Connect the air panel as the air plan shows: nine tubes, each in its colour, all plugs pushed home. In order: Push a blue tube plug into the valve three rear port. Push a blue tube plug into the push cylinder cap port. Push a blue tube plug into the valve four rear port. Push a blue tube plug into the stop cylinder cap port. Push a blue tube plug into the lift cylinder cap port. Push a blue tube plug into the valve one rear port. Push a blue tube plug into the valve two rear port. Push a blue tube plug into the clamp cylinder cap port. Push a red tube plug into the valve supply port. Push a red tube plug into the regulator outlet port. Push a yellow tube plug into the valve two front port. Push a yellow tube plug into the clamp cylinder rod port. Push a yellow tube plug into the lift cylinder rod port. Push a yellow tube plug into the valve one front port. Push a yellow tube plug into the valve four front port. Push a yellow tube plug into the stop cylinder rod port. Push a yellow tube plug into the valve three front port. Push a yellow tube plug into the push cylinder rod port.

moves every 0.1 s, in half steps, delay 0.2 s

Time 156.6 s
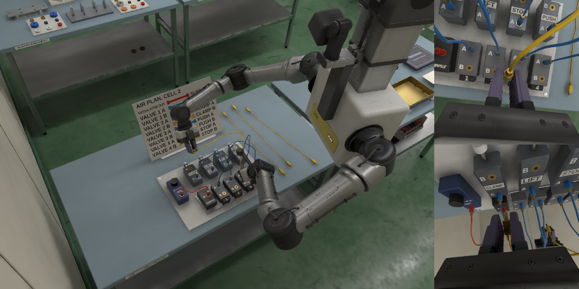C549 R489823511532580449585500553014e540768582 L544823483468580551585500553014e565756383

R490544484 L482544496503498503500
R493534488498500499500 L487534497503500503500
R497518495 L493518498502500501500
L498504499
R498500501
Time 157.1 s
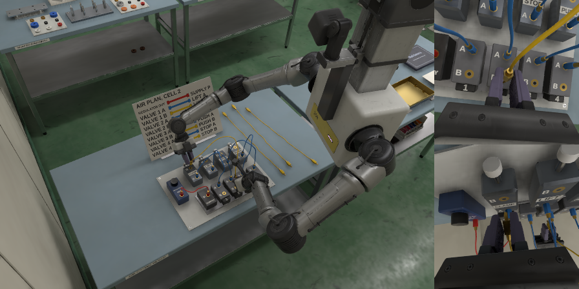C549 R486836507535577446584500554014e538774570 L539835482466577554585500553014e569766384

hold
hold
L500500500
R501498502
L501500502
